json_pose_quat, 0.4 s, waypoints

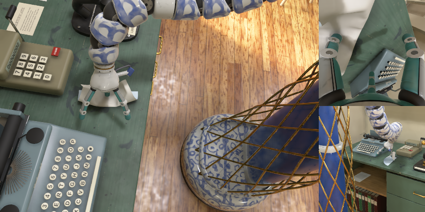R 691 102 836, -7 45 -89, -14 88 46, 142, tips 0 -82 147, 71 41 147, -71 41 147. Camera 575 457 1664, -6 -43 -90, -99 -11 12
{"arm": {"position": [0.691, 0.102, 0.836], "rotation": [0.019, 0.077, -0.969, -0.233], "gripper": 0.142, "thumb": [0.000, -0.082, 0.147], "index": [0.071, 0.041, 0.147], "middle": [-0.071, 0.041, 0.147]}}

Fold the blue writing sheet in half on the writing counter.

{"arm": {"position": [0.692, 0.096, 0.835], "rotation": [0.017, 0.077, -0.968, -0.238], "gripper": 0.115, "thumb": [0.000, -0.066, 0.146], "index": [0.055, 0.031, 0.146], "middle": [-0.055, 0.032, 0.146]}}
